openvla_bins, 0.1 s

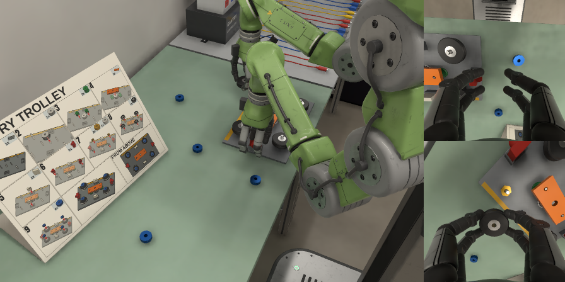R 105 -185 1216, -1 72 70, 39 64 -66, 33, tips 19 -25 145, 18 24 145, -18 25 145, -18 -26 145. L 113 8 1016, 0 72 69, -42 63 -66, 34, tips 19 25 147, 18 -26 146, -18 -26 146, -18 25 146. Base. Camera 785, 0 -72 -69

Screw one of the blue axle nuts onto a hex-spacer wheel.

140 129 129 128 128 127 37 128 128 128 128 128 128 128 128 128 128 128 128 108 125 135 128 128 128 51 128 126 126 128 132 126 128 132 126 128 124 126 128 128 128
